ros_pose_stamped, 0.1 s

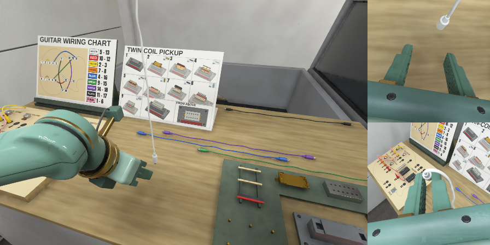R 505 -87 483, 87 21 -44, 23 -97 0, 10. L 487 -67 94, 34 -47 -82, -81 -59 0, 45. Base. Head -26 34. Camera 185 -39 421, 74 -36 -56, -44 -90 0
right_pose: {position: {x: 0.5047, y: -0.0867, z: 0.4828}, orientation: {x: -0.843, y: -0.100, z: -0.525, w: 0.060}}
right_gripper: {position: 0.0101}
left_pose: {position: {x: 0.4873, y: -0.0672, z: 0.0938}, orientation: {x: 0.851, y: -0.431, z: 0.268, w: 0.138}}
left_gripper: {position: 0.0451}
base: {forward: 0.0000, left: 0.0000, turn_left: 0.000}
head: {pan: -0.452, tilt: 0.595}

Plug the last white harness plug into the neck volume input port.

right_pose: {position: {x: 0.5047, y: -0.0867, z: 0.4829}, orientation: {x: -0.843, y: -0.100, z: -0.525, w: 0.060}}
right_gripper: {position: 0.0000}
left_pose: {position: {x: 0.4910, y: -0.0743, z: 0.0942}, orientation: {x: 0.851, y: -0.430, z: 0.268, w: 0.138}}
left_gripper: {position: 0.0380}
